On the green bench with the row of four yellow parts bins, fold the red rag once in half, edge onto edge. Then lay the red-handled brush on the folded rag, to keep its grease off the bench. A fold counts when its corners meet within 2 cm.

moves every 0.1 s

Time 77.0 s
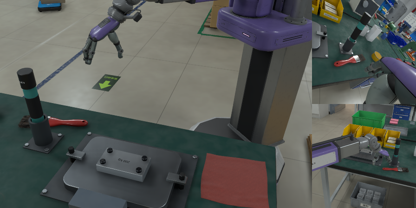C534 R460612484500600500411500454093t515490622i521603619m504605623r487605619l472601598e504563514

R500499501
hold
Ri501500500r500493502l500498501
Ri502500500m501500500r500464501l501481507
Rm502500500r501442485l504457503
Rm502500500r503438464l509439482
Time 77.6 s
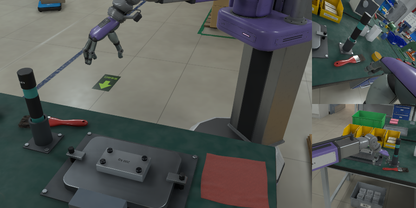C534 R460612484500600500411500454093t515490622i523603619m505605623r487572621l473583605e504563514

Ri501500500r504460461l509451468
Rr503483471l507473470
Rr501497489l503492483
R501499501r500499495
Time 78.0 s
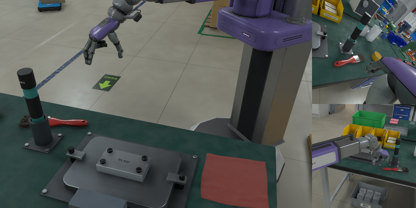C534 R460612484500600500411500454093t515490622i524603619m506605623r491532581l481533573e504563514

R506499497r500499497
R515499490500499500500l501500498
R525499482500496500500l501500499
R533499476500493500500
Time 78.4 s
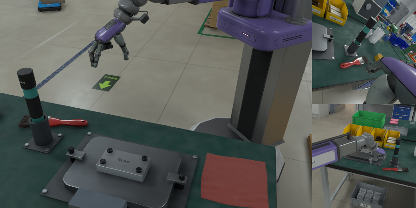C534 R465612480500600500412500452093t515490622i524603619m506605623r491532579l482532571e508563511

R539499471499490500500
R542499469499488500500
R544499468500488500500
R544499467500488500500
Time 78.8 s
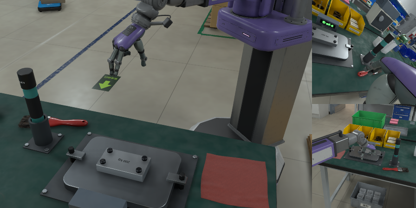C534 R482612467499600501420500439093t515490622i524603619m506605623r491531579l482532571e521563503

R544499467499488499500
R543499467499489499500
R544499467500488499500
R544499467500488499500
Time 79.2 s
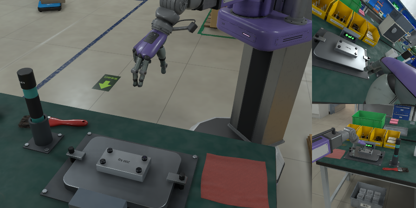C534 R502612450499600501433500425093t515490622i524603619m506605623r491531579l482532571e532563494

R544498467499488499500
R543498468499488499500
R544498467499488500500
R544499466499488500500
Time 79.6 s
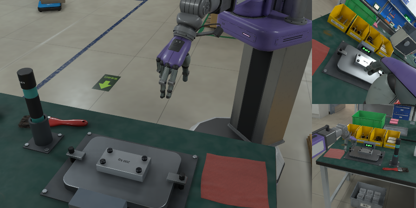C534 R517612437499600500445500416093t515490622i524603619m506605623r491531579l482532571e544563484

R543498467499489499500
R543498467500489499500
R543497466500488499500
R542497466499488499500
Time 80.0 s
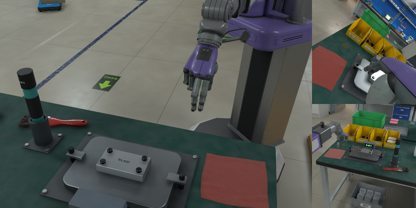C534 R537611421499600501462500408093t515490622i524603619m506605623r491531579l482532571e554562472

R541496467499488499500
R540496468499489500500
R537496470499491500500
R533496474499494499500
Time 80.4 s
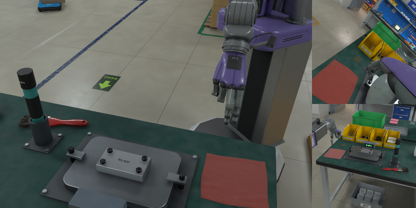C534 R552610408499600500474500403093t515490622i524603619m506605623r491531579l482532571e564561460

R528496477500497499500
R524496480
R516497487
R508498495
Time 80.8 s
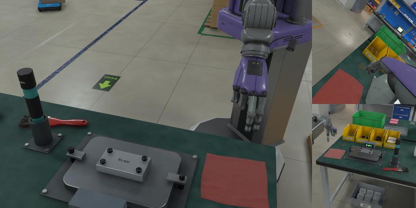C534 R562609399500600501477500403093t515490622i524603619m506605623r491531579l482532571e571560452

hold
hold
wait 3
R499498502
hold
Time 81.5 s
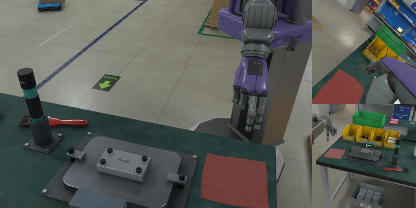C534 R562609400500600500477500403093t515490622i524603619m506605623r491531579l482532571e571560452

hold
hold
R500501501
R500506501e500508500
R500514501e500515500
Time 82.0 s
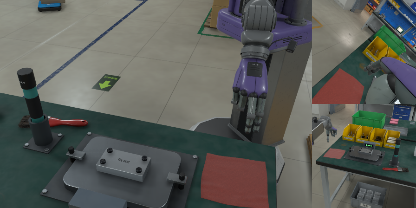C534 R562611400500600500477500403093t515490622i524603619m506605623r491531579l482532571e571561452

R500521501e500522500
R500526501e500527500
R500526501e500527500
R499524501e500525500
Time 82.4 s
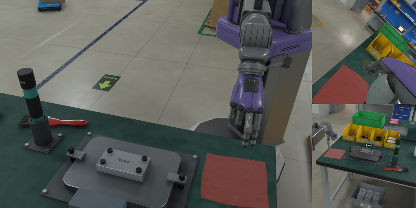C534 R562622400500600500477500403093t515490622i524603619m506605623r491531579l482532571e571571452

R499522501e500524500
R500522501e500524500
R500523501e500525500
R500522501e500523500
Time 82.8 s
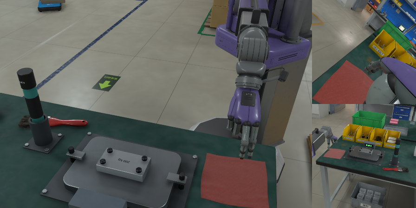C534 R562631400500600500477500403093t515490622i524603619m506605623r491531579l482532571e571581452

R500520501e500522500
R500517501e500520500
R500513501e500516500
R500507501
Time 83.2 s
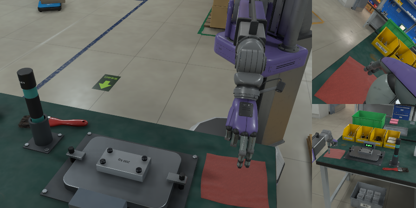C534 R562639400500600500477500403093t515490622i524603619m506605623r491531579l482532571e571589452

hold
hold
hold
hold
R505503494500498500500
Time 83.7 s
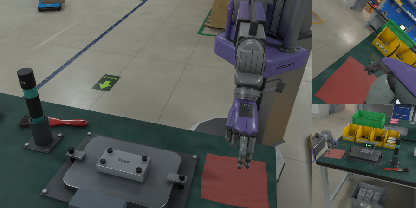C534 R562638400500600500477500403093t515490622i524603619m506605623r491531579l482532571e571590452

R510507486500496500500
R514511480499496500500
R515514479499496500500
R513516482500496500500
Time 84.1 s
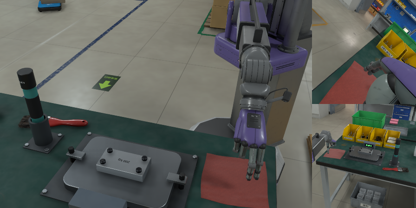C534 R566642393500600500481500402093t515490622i524603619m506605623r491531579l482532571e574594445

R509516487500496500500
R506514493
R503512497
R501506500
